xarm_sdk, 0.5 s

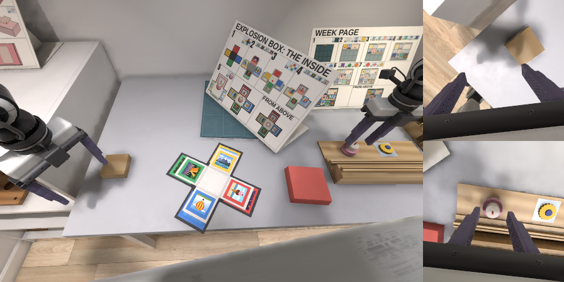R 413 -556 73, 0 0 -100, -17 -98 0, 55. L 401 280 118, 0 0 -100, 79 -62 0, 114. Base. Head -10 54. Camera 142 -13 565, 58 -10 -81, -17 -98 0
right.set_servo_cartesian([412.7, -556.2, 72.8, 179.8, -0.1, -10.0])
right.set_gripper_position(367)
left.set_servo_cartesian([401.3, 280.4, 117.9, 180.0, -0.1, 51.9])
left.set_gripper_position(758)
base.move(0.0, 0.0, 0.0)
head.move(-9.9, 53.9)

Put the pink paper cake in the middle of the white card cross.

right.set_servo_cartesian([412.8, -555.3, 48.9, 179.8, 0.0, -10.0])
left.set_servo_cartesian([400.9, 280.5, 117.8, 180.0, -0.1, 51.9])
head.move(-9.9, 53.8)
